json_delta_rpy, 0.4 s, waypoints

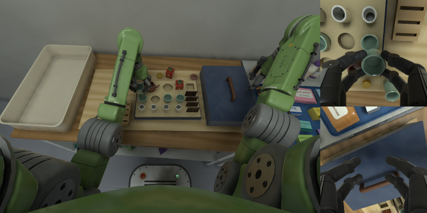R 487 -421 162, 0 0 -100, -92 40 0, 44, tips 18 -30 147, 18 30 147, -18 30 147, -18 -30 147. L 500 97 117, 0 0 -100, 0 100 0, 24, tips 18 20 146, 18 -20 145, -18 -20 146, -18 20 146. Base. Head 0 62. Camera 98 -1 683, 47 0 -88, 0 -100 0

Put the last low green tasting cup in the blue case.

{"right": {"position": {"x": -0.2, "y": -0.1, "z": -0.3}, "thumb": {"thumb_x": 0.0, "thumb_y": 0.1, "thumb_z": 0.2}, "index": {"index_x": 0.0, "index_y": 0.5, "index_z": -0.4}, "middle": {"middle_x": 0.0, "middle_y": 0.5, "middle_z": -0.4}, "ring": {"ring_x": 0.0, "ring_y": 0.5, "ring_z": 0.3}}, "left": {"position": {"x": -23.8, "y": -71.1, "z": -21.5}, "rotation": {"roll": -0.4, "pitch": 0.4, "yaw": 0.0}, "grip": 0.07, "thumb": {"thumb_x": -0.1, "thumb_y": -3.7, "thumb_z": -1.5}, "index": {"index_x": 0.0, "index_y": 6.0, "index_z": -2.0}, "middle": {"middle_x": 0.0, "middle_y": 7.0, "middle_z": -2.0}, "ring": {"ring_x": 0.0, "ring_y": -7.5, "ring_z": -2.1}}, "base": {"forward": 0.1, "left": 0.0, "turn_left": 0.0}}
